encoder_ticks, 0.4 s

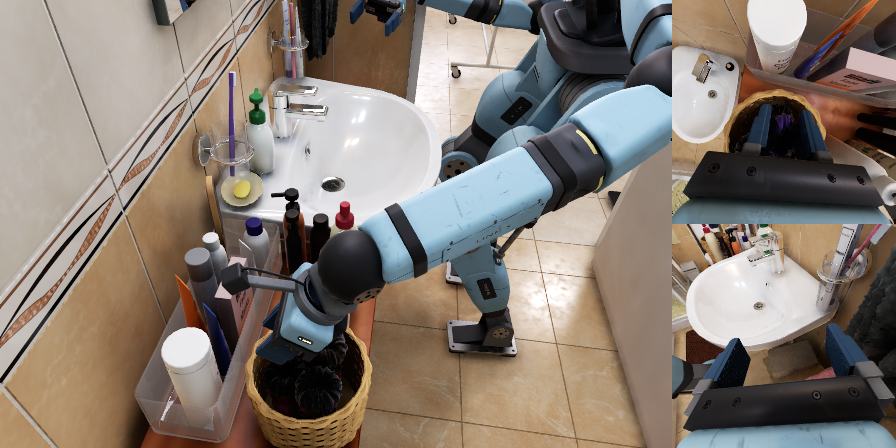R joints -10 -2 -5 114 59 -68 108, 458 -90 224, 41 85 -33, 91 -40 11, 94. L joints -3 65 -4 60 91 -43 145, 482 861 169, 54 3 -84, 5 -100 0, 32. Torso joints 464. Camera 354 1213 701, 11 -73 -67, -99 -15 0
1932,2020,1989,3345,2715,1270,3278,94,2012,2792,2006,2727,3081,1556,3696,32,464

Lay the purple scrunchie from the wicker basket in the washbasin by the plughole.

1933,2019,1988,3345,2714,1270,3279,94,1926,2850,2064,2796,3104,1550,3748,29,464
